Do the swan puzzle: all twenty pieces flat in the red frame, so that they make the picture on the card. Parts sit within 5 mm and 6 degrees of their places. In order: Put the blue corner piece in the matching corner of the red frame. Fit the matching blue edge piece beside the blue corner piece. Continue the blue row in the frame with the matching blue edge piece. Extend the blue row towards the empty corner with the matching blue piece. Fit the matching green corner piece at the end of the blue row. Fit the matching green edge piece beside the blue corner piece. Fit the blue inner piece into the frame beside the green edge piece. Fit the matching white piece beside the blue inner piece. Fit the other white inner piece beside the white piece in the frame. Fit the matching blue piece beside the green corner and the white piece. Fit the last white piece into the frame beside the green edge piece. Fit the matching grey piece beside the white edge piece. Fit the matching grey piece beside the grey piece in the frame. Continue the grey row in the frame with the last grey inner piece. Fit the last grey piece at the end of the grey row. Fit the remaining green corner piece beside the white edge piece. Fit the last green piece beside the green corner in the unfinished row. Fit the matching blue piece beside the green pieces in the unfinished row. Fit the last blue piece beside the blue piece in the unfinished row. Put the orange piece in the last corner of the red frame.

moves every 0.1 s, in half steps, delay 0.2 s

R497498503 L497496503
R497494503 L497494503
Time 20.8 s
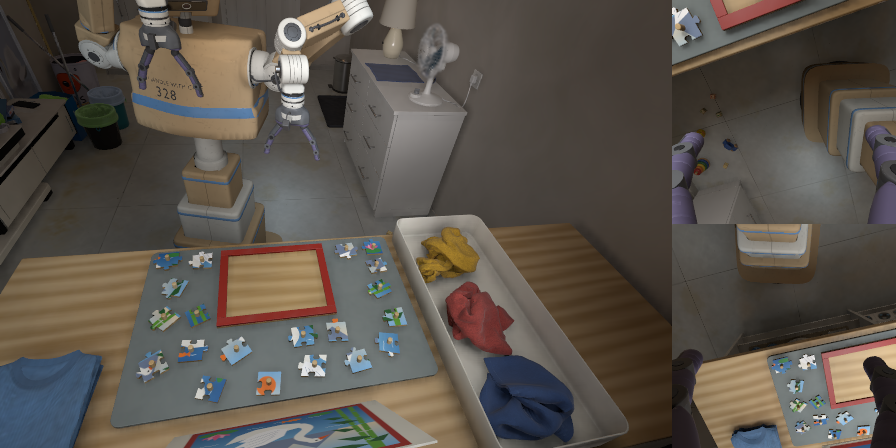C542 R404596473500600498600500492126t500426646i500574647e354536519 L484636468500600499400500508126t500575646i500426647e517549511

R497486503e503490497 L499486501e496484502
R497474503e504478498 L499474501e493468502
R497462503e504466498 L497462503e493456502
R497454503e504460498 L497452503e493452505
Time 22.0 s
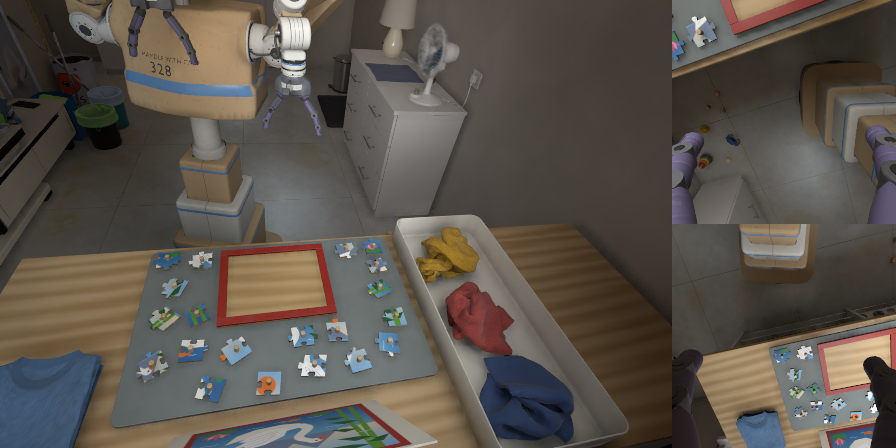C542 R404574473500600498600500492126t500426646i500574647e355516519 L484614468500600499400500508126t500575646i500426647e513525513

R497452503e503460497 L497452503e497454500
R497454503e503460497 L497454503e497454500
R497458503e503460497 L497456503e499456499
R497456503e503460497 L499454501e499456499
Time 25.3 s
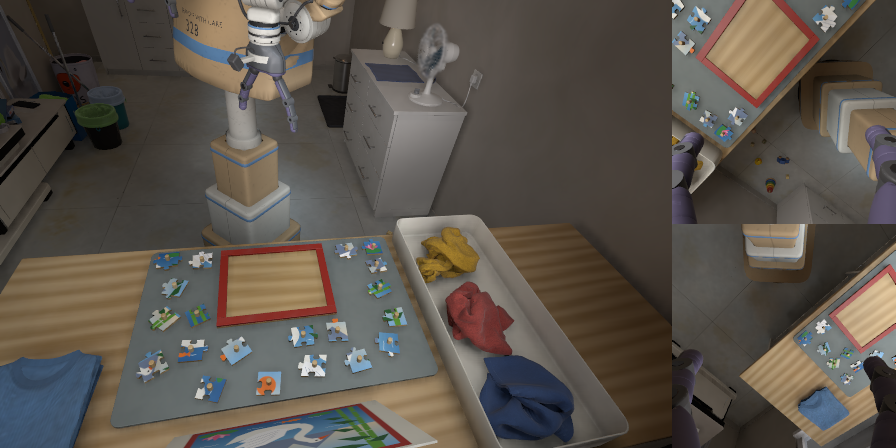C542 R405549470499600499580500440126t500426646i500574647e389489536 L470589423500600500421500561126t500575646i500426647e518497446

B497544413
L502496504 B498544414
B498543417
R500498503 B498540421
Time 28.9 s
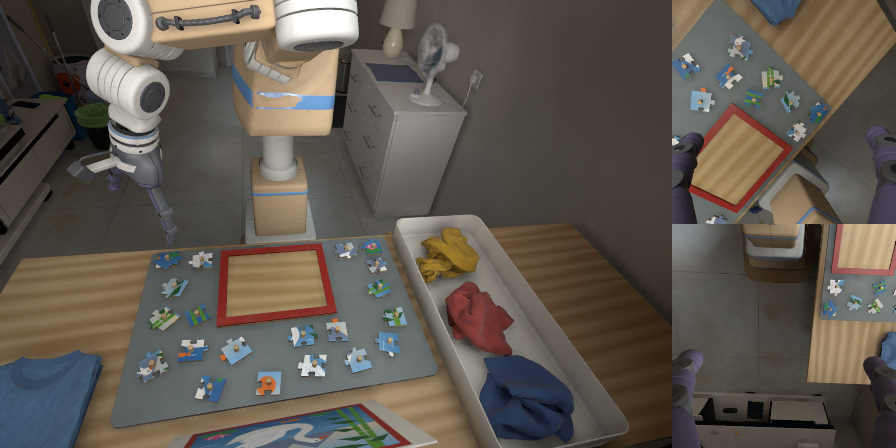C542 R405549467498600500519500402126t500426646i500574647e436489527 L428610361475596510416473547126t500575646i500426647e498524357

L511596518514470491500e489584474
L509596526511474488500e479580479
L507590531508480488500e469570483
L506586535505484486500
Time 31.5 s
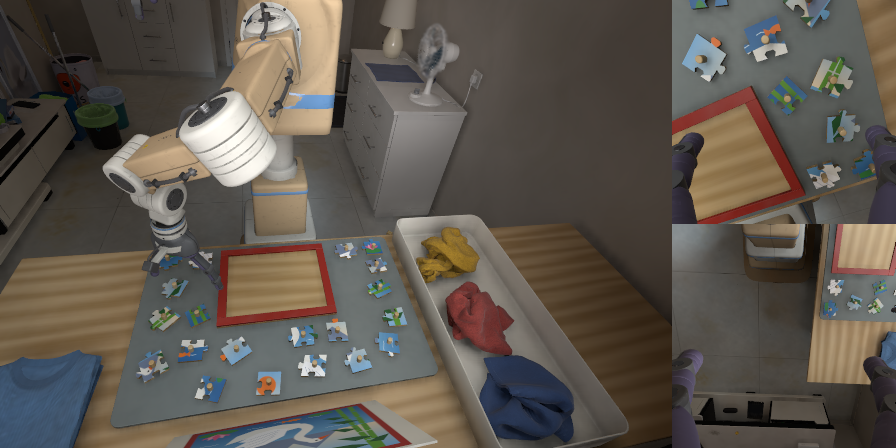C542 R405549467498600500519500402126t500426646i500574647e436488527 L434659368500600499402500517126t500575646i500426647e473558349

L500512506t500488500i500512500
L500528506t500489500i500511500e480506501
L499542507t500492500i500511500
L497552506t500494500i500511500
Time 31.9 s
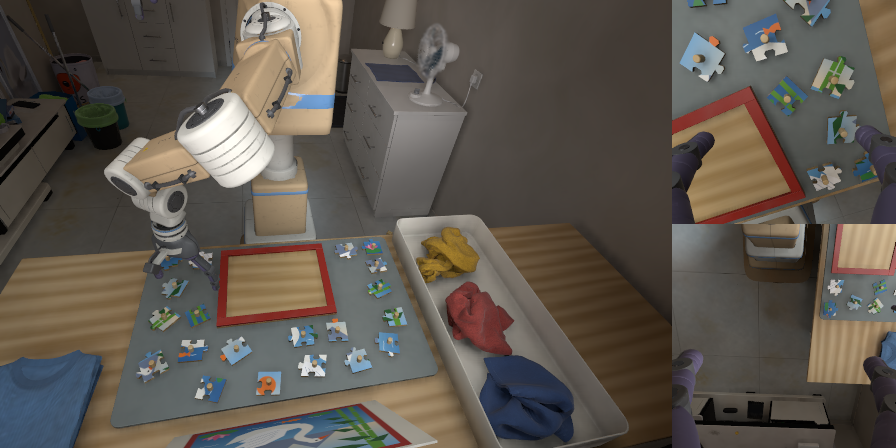C542 R405549467498600500519500402126t500426646i500574647e436489527 L434663369500600499401500517109t500563646i500438647e471559350

L500556506t500495500i500511500
L500560506t500494500i500511500
L499560507t500493500i500511500
L499556507t500492500i500511500
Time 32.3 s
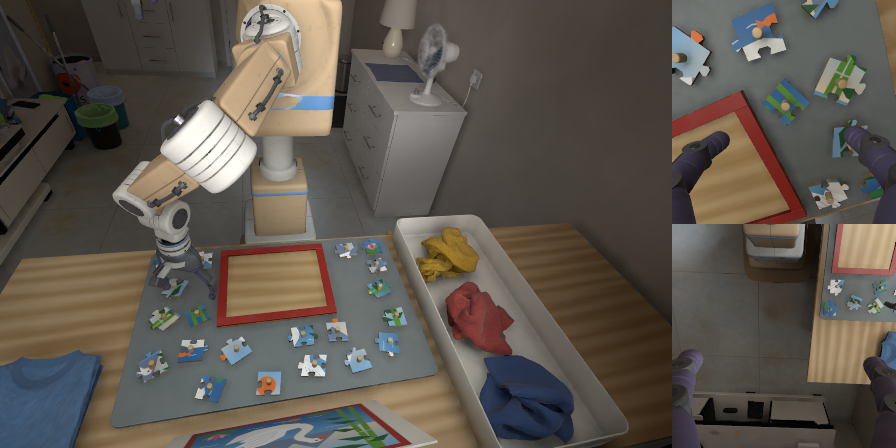C542 R405549467498600500519500402126t500426646i500574647e436489527 L433675369501600499402501517089t500556646i500450647e464564351

L500548506t500492500i500511500
L502532504t500492500i500512500
L502518504t500492500i500512500
L502506504t500492500i500512500
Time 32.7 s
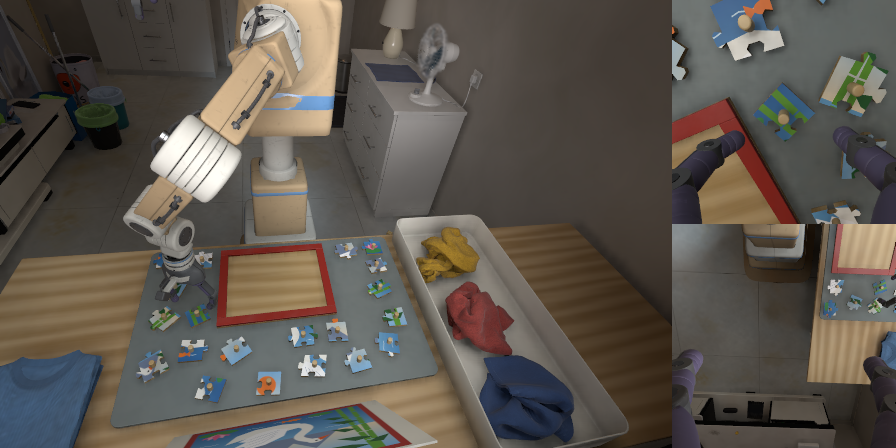C542 R405549467498600500519500402126t500426646i500574647e436489527 L433685370501600499402501517068t500547646i500462647e460569353

Lt500490500i500507500
Lt500488500i500506500
Lt500488500i500504500
Lt500497499i500503499
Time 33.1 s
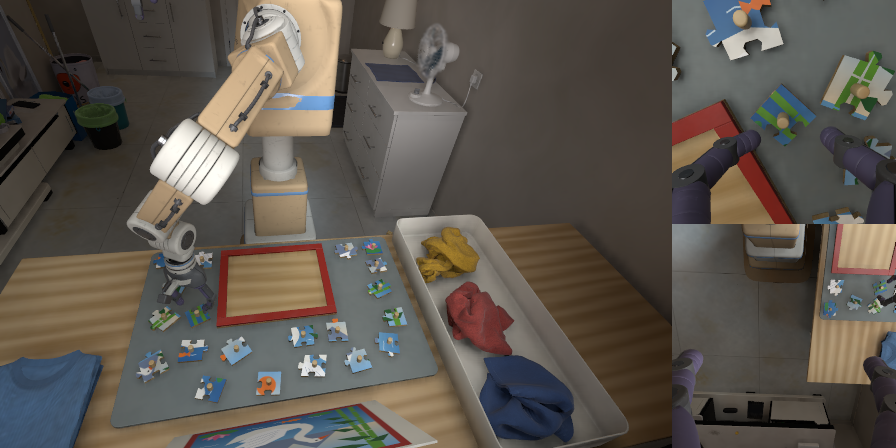C542 R405549467498600500519500402126t500426646i500574647e436489527 L433687370500600499402500517043t500534647i500474647e459570354

Lt500490497i500517495
Lt500495500i500501500
Lt500491498i500511497
Lt500500501i500493502
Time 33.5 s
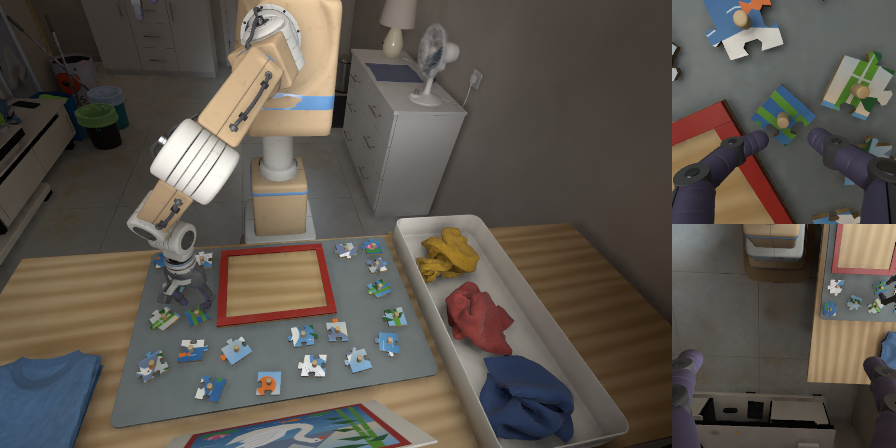C542 R405549467498600500519500402126t500426646i500574647e436489527 L433687370500600499402500517022t500523645i500485645e459570354

hold
hold
L503504500
L504510498
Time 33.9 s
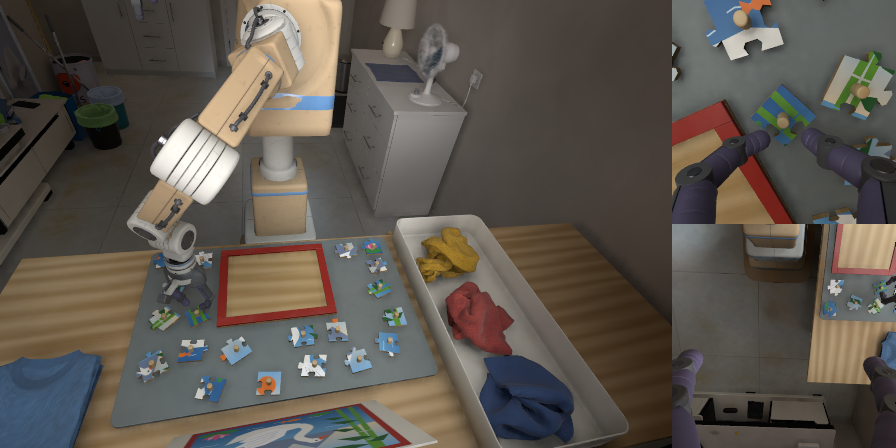C542 R405549467498600500519500402126t500426646i500574647e436489527 L433687370500600499402500517027t500523646i500479646e459570354

L503516500
L503520500
L503522500
L501520501
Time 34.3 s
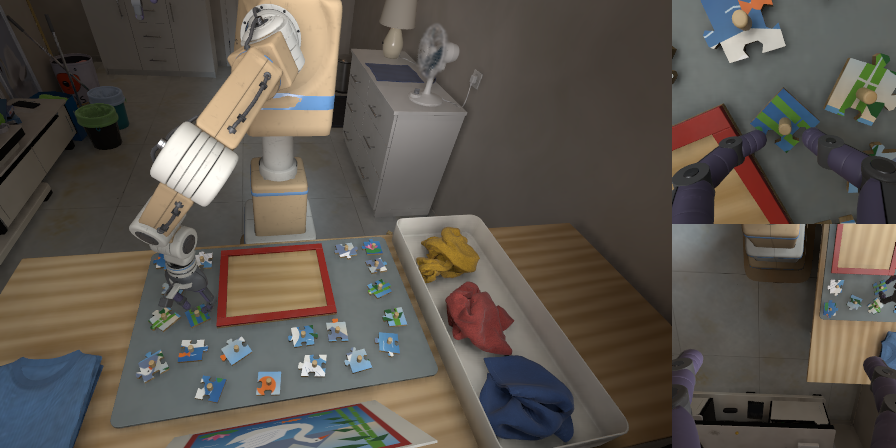C542 R405549467498600500519500402126t500426646i500574647e436489527 L433691370500600499402500517028t500523646i500478647e458573355

L500514503
L501508501
hold
hold
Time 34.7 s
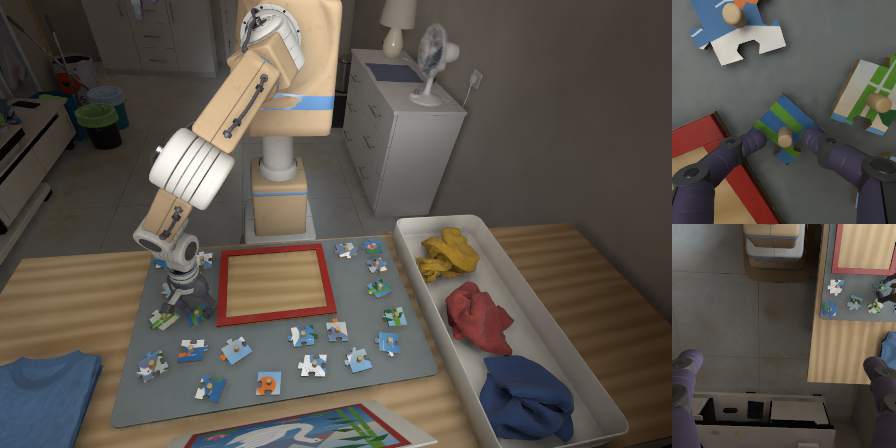C542 R405549467498600500519500402126t500426646i500574647e436489527 L433695369500600499402500517028t500523646i500478647e457575356

Lt500496500i500505500
hold
Lt500495500
Lt500496500i500505500
Lt500496500i500505500
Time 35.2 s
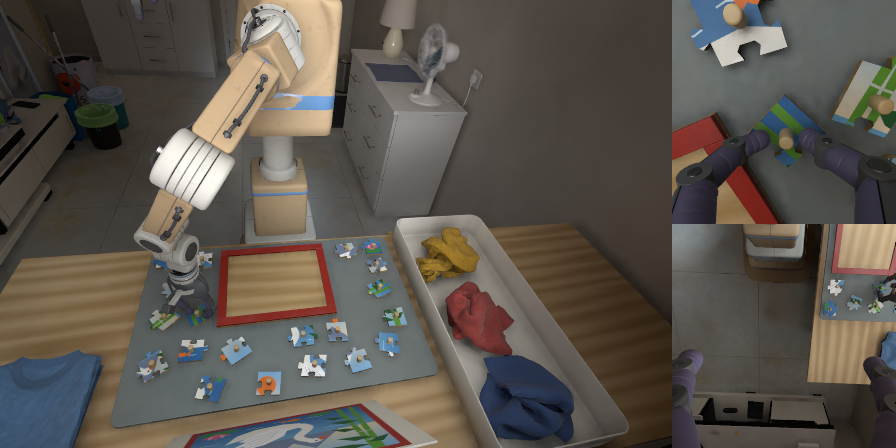C542 R405549467498600500519500402126t500426646i500574647e436489527 L433695369500600499402500517020t500519646i500482646e457575356

Lt500496500
Lt500496500i500505500
Lt500495500i500505500
Lt500495500i500505500
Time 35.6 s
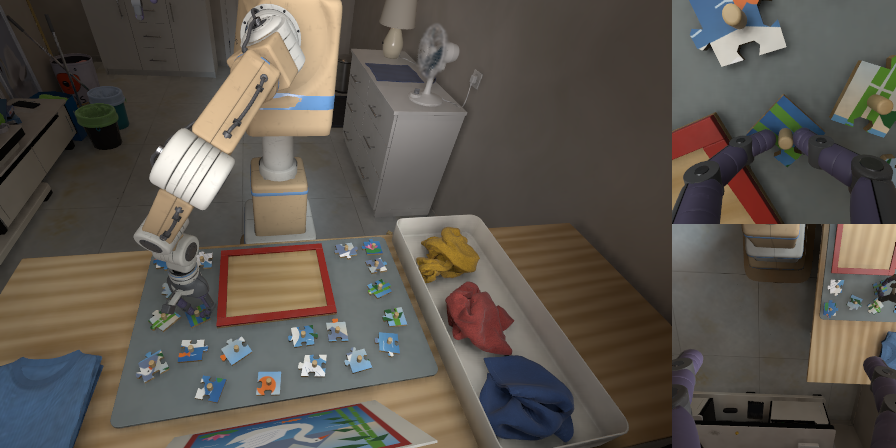C542 R405549467498600500519500402126t500426646i500574647e436489527 L433695369500600499402500517011t500514646i500487646e457575356

Lt500498499i500503499
Lt500495497i500508496
L503498503t500492496i500513494
L503486503
L501474501t500491497
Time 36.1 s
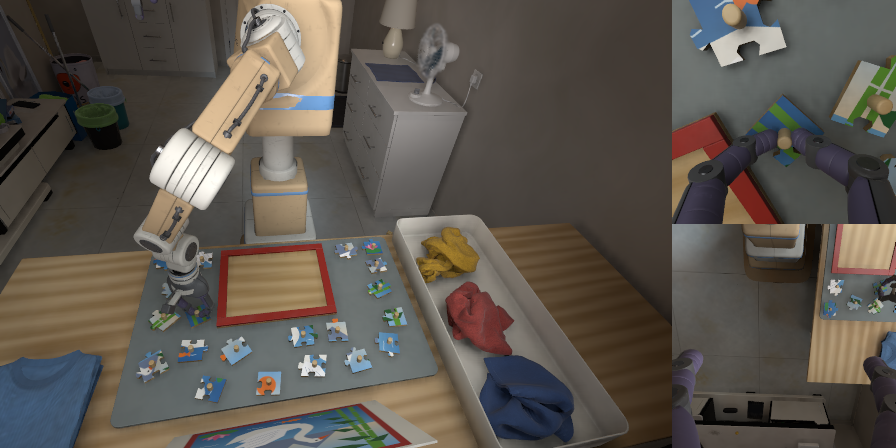C542 R405549467498600500519500402126t500426646i500574647e436489527 L433695369500600499402500517008t500513646i500489646e457575356

L500460503
L500452503
L504454504500496500500
L509466508500490500500
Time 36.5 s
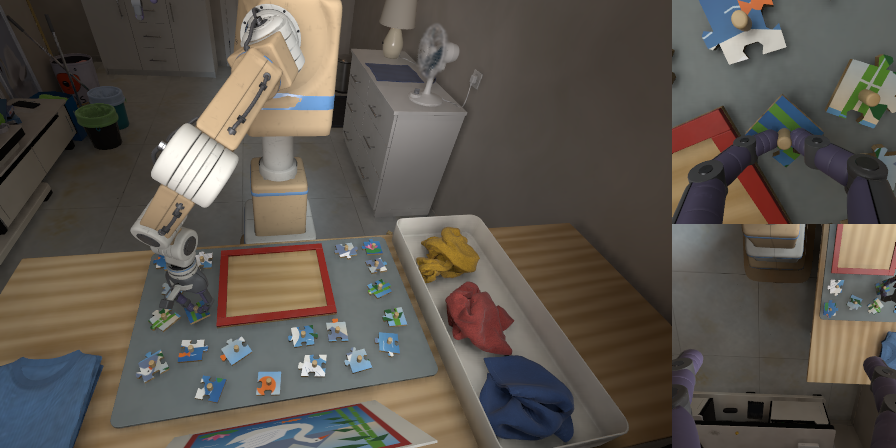C542 R405549467498600500519500402126t500426646i500574647e436489527 L433688369500600499402500517007t500512646i500489646e460571354

L516480515500482500500
L524490521500474500500e507494498
L531496525500468500500
L533498529500464500500
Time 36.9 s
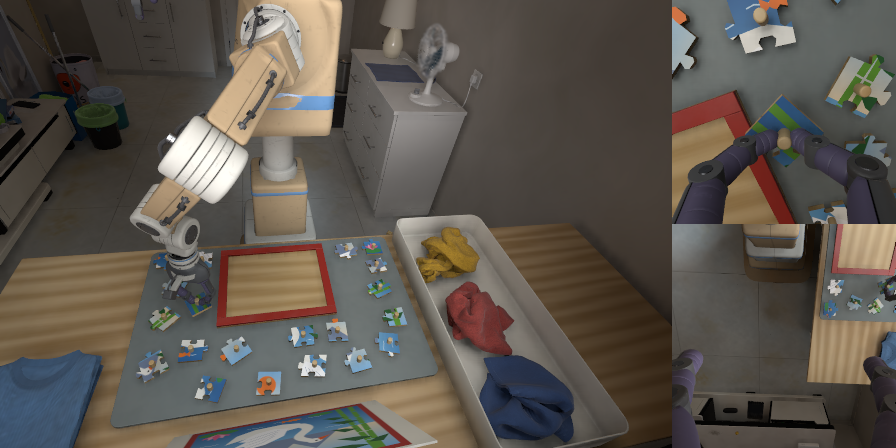C542 R405549467498600500519500402126t500426646i500574647e436489527 L436683372500600499400500505007t500512646i500489646e463568352

L536498529501462499500
L536498529500460500500
L534498531500460500500
L534498531500462500500
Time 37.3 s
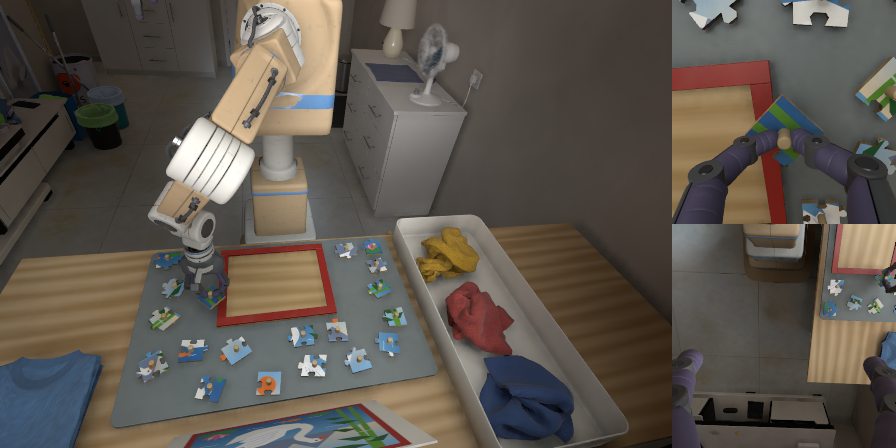C542 R405549467498600500519500402126t500426646i500574647e436489527 L443684378500600499403500477007t500512646i500489646e466569352

L536496529500462500500
L536496529500460500500
L534496531500462500500
L534496531501462499500
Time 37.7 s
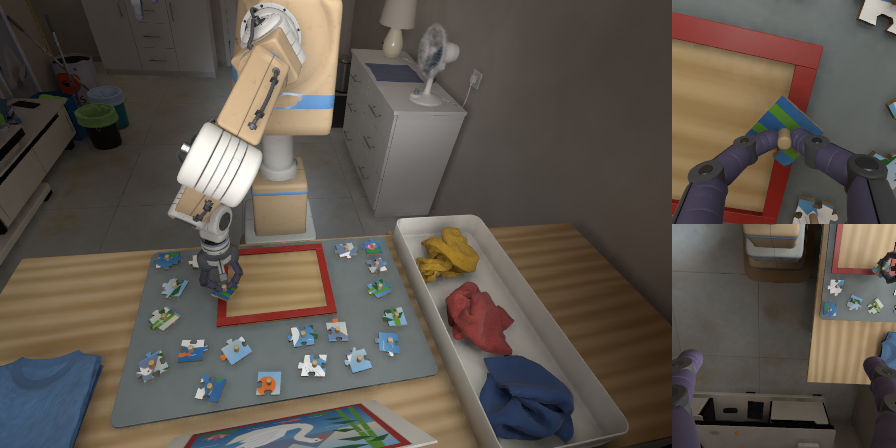C542 R405549467498600500519500402126t500426646i500574647e436489527 L450684384500600499413500451007t500512646i500489646e468570352

L536496529500460500500
L536496529500460500500
L534496531500462500500
L536498529500462500500
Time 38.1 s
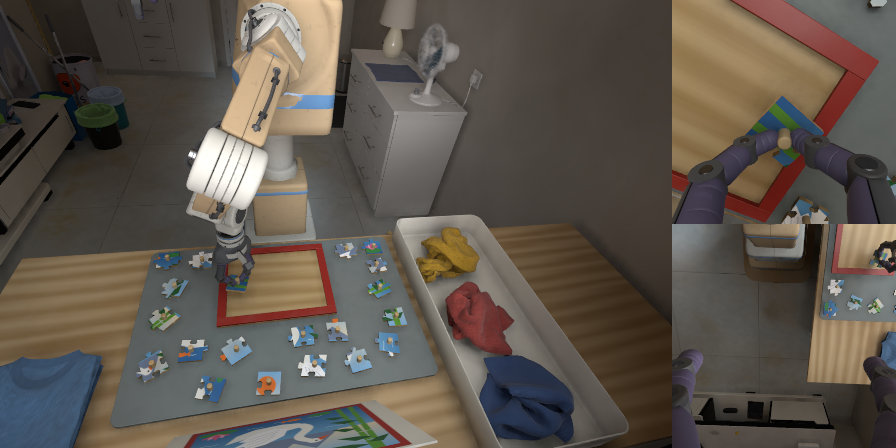C542 R405549467498600500519500402126t500426646i500574647e436489527 L457683389501600499428500431007t500512646i500489646e470571352

L536498529500462500500
L536498529500460500500
L534496531500460500500e503510503
L533496529500462500500
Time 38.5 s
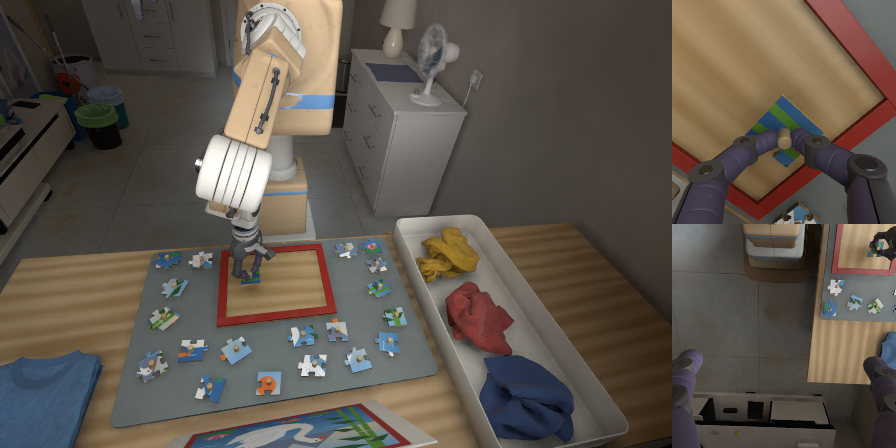C542 R405549467498600500519500402126t500426646i500574647e436489527 L465683396501600499454500411007t500512646i500489646e472574353

L531498528501462501500
L534498531501460501500
L536498529500462500500
L536498529500462500500
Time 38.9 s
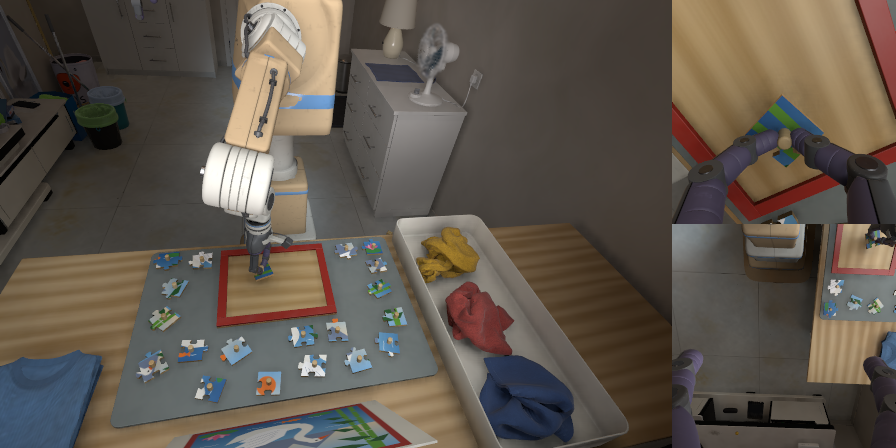C542 R405549467498600500519500402126t500426646i500574647e436489527 L471683402501600500481500402007t500512646i500489646e474577353

L536498529500460500500
L534498531500462500500
L536498529500462500500
L536498529500462500500
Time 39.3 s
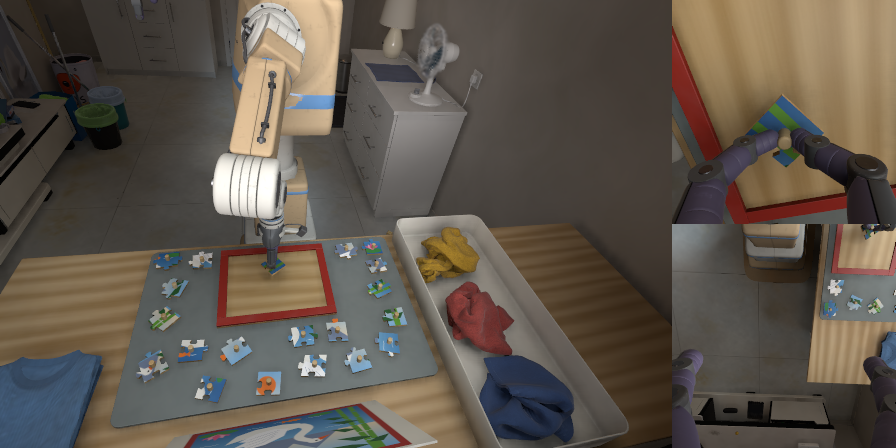C542 R405549467498600500519500402126t500426646i500574647e436489527 L478684408501600500509500400007t500512646i500489646e477581355

L536498529500460503500
L533498529500460503500
L533496529499462501500
L534496531500462500500
